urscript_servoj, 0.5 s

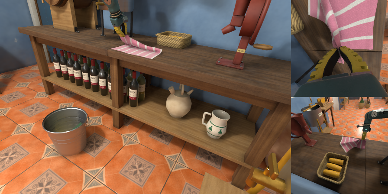R joints -45 -53 15 125 29 -80 14, 54 133 781, -23 43 -87, 41 -77 -49, 1. Torso joints 421. Base. Camera 1064 -292 980, -73 45 -51, 49 87 7
servoj([-0.7828, -0.9176, 0.2699, 2.1867, 0.4978, -1.4009, 0.2429])
rq_move(253)
set_torso([0.421])
set_base([0.000, 0.000, 0.0000])

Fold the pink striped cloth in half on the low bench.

servoj([-0.3900, -0.8300, 0.2541, 2.0826, 0.5817, -1.5742, -0.1147])
rq_move(252)
